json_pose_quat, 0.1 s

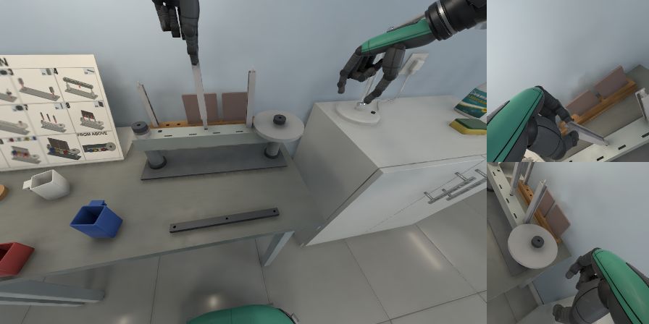R 553 -325 253, 0 0 -100, 83 55 0, 29, tips 15 16 124, 15 77 126, 6 44 74, -10 40 66, -21 39 60. L 618 34 307, 3 0 -100, -100 -4 -3, 3, tips 16 -33 123, 16 -58 125, 7 -45 63, -10 -43 56, -22 -42 51. Base. Head -8 30. Camera 219 -13 408, 67 -12 -73, -13 -99 4
{"right": {"position": [0.553, -0.325, 0.253], "rotation": [0.002, 0.474, 0.881, 0.001], "gripper": 0.029, "thumb": [0.015, 0.016, 0.124], "index": [0.015, 0.077, 0.126], "middle": [0.006, 0.044, 0.074], "ring": [-0.010, 0.040, 0.066], "little": [-0.021, 0.039, 0.060]}, "left": {"position": [0.618, 0.034, 0.307], "rotation": [0.010, -0.720, 0.694, -0.010], "gripper": 0.003, "thumb": [0.016, -0.033, 0.123], "index": [0.016, -0.058, 0.125], "middle": [0.007, -0.045, 0.063], "ring": [-0.010, -0.043, 0.056], "little": [-0.022, -0.042, 0.051]}, "base": [0.000, 0.000, 0.000], "head": [-0.139, 0.524]}

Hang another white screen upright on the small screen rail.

{"right": {"index": [0.015, 0.078, 0.126], "middle": [0.006, 0.043, 0.074], "little": [-0.021, 0.039, 0.059]}, "left": {"position": [0.618, 0.034, 0.305], "gripper": 0.000, "thumb": [0.018, -0.051, 0.117], "index": [0.019, -0.042, 0.118], "middle": [0.007, -0.045, 0.062], "ring": [-0.010, -0.042, 0.056], "little": [-0.021, -0.042, 0.051]}}
